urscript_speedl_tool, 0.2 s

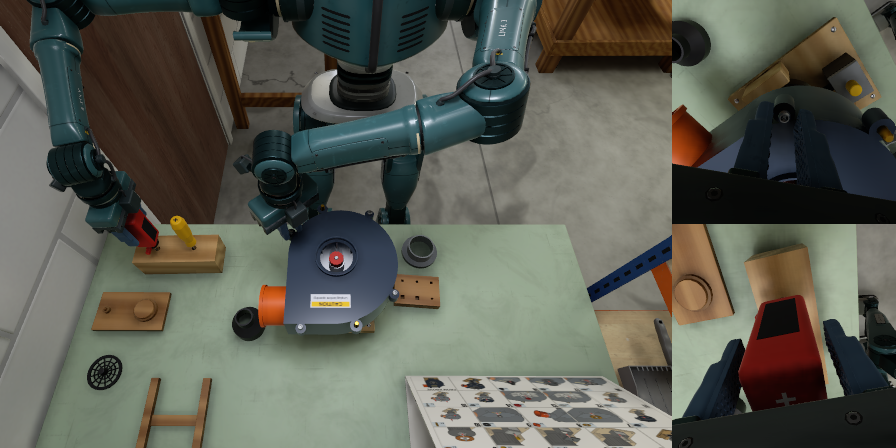R -425 695 393, 0 100 0, -3 0 100, 60. L -90 632 351, 0 100 0, 77 0 64, 18. Base. Camera 1635, -1 87 50, 100 1 0

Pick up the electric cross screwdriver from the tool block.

speedl(in_tool([0.000, 0.000, 0.063, 0.00, 0.00, 0.00]), a=5) # right
rq_move(116) # right
speedl(in_tool([-0.005, 0.000, -0.037, 0.00, 0.00, 0.00]), a=5) # left
rq_move(214) # left
set_base([0.000, 0.000, 0.00])
